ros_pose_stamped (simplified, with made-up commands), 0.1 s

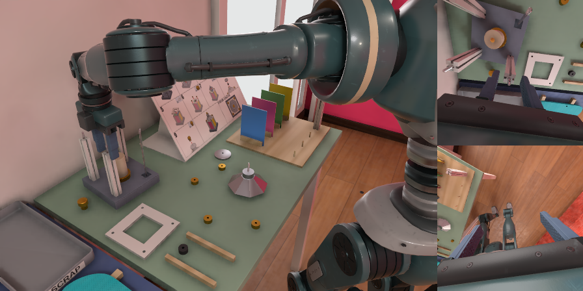R 357 -215 383, 0 0 -100, 0 -100 0, 110. L 238 659 159, 0 1 -100, -73 -68 0, 41. Base. Camera -458 493 614, 82 -12 -55, -15 -99 0
right_pose: {position: {x: 0.3570, y: -0.2146, z: 0.3831}, orientation: {x: 1.000, y: 0.000, z: 0.000, w: 0.000}}
right_gripper: {position: 0.1100}
left_pose: {position: {x: 0.2378, y: 0.6588, z: 0.1587}, orientation: {x: -0.916, y: 0.401, z: 0.001, w: 0.003}}
left_gripper: {position: 0.0405}
base: {forward: 0.0000, left: 0.0000, turn_left: 0.000}

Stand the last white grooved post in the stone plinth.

left_pose: {position: {x: 0.2378, y: 0.6588, z: 0.1747}, orientation: {x: -0.916, y: 0.401, z: 0.001, w: 0.002}}
base: {forward: 0.0000, left: 0.0001, turn_left: 0.000}
